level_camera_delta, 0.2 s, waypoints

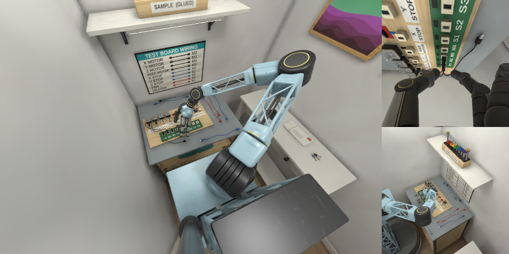R -102 773 527, -53 81 -25, 41 -1 -91, 24, tips 0 -25 175, 30 122 159, 0 23 178, -30 124 157. Base. Camera 900, 0 84 54, 100 0 0

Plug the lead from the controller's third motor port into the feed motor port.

R514493494507500486501t500500500i500504496m500500500r500500500 B500500500
